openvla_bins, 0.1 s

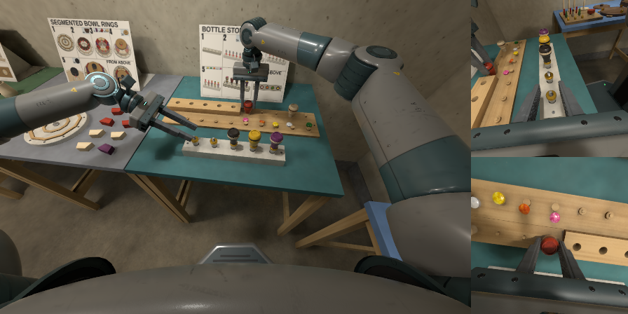R 57 -233 700, 0 60 80, -99 -10 8, 40. L -152 -85 535, 84 41 36, -13 80 -59, 42. Base. Camera 472, 0 -59 -80

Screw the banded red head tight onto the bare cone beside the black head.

128 125 124 128 128 128 60 128 128 128 128 128 128 84 128 128 128
